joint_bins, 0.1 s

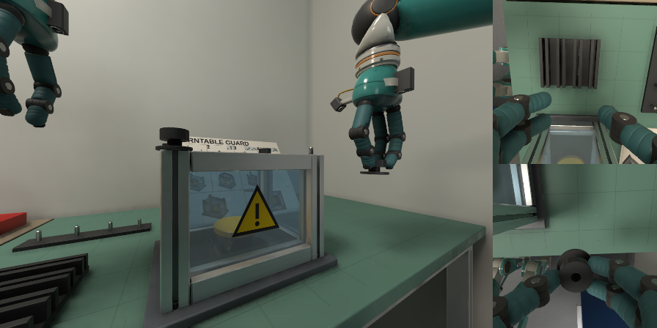R joints 124 101 -83 122 -67 94 -51, 389 -319 179, 1 0 -100, 17 -99 0, 23, tips 0 -21 145, 12 20 147, -12 18 146. L joints 136 72 -86 105 -61 95 70, 448 172 237, 0 0 -100, 99 13 0, 43, tips 0 31 145, 12 -30 146, -12 -30 146. Torso joints 417. Base. Head -17 0. Camera 187 -27 171, 96 -30 0, -30 -96 0

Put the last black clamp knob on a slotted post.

129 127 131 126 130 132 114 16 128 128 128 128 128 128 128 128 128 128 128 128 128 128 128 128 88 128 128 128 128 128 128 128 128 128 128 128 128 128 128 128
